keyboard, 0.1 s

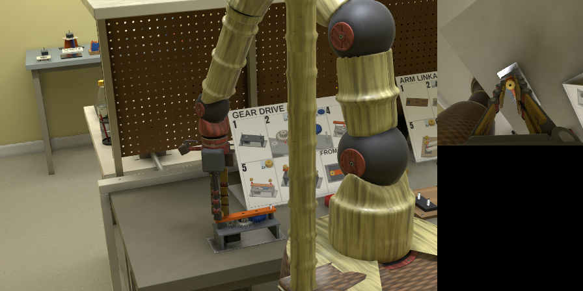R -35 683 1347, 0 100 -1, 20 1 98, 20. Base. Camera 783, -2 35 94, 100 5 0

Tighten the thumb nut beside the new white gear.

> e7 z11
